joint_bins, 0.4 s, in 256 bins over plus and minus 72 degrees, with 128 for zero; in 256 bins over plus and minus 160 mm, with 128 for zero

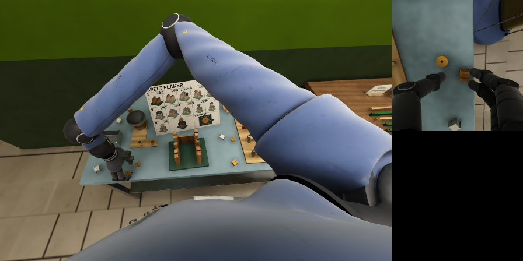R joints 89 -14 -114 104 -67 -7 43, 436 288 33, 0 0 -100, -96 26 0, 50, tips 0 -37 176, 15 36 178, -15 36 178. Torso joints 813. Base. Camera 125 -14 781, 53 -11 -84, -20 -98 0

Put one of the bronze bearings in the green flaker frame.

128 127 128 128 128 127 129 81 128 130 128 128 126 128 128 127 128 128 128 128 128
